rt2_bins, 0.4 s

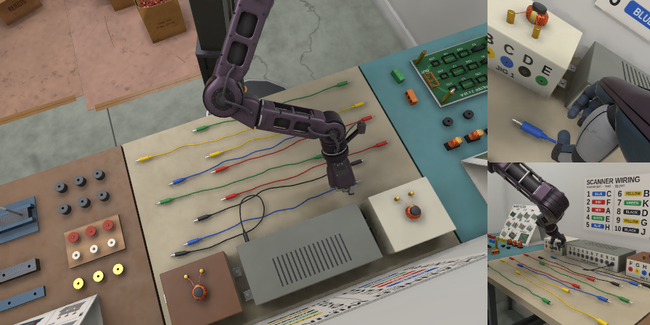R 280 -492 57, 18 8 -98, 28 -96 -2, 9, tips 15 24 91, 15 55 92, 5 37 62, -8 34 55, -18 33 50. Base. Camera 64 -792 965, -7 35 -93, 100 6 -5

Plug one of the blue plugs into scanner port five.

0 142 133 106 124 130 142 226 128 128 128 128 128 128 128 128 128 128 128 128 128 128 128 128 128 128
